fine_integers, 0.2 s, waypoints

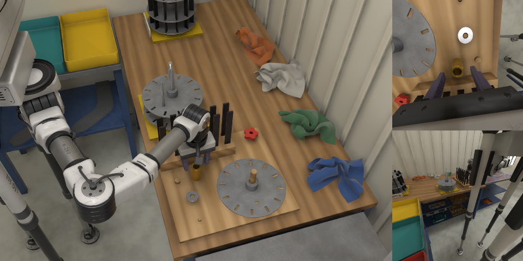R 666 -54 912, 0 1 -100, -96 -26 0, 59. Base. Camera 616 -812 1987, 4 64 -77, 100 -7 0
66577,-5426,91221,-24953,19038,74,5948,0,0,0

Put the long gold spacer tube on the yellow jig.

66576,-5426,89721,-24946,19036,63,5948,-15,-18,-3
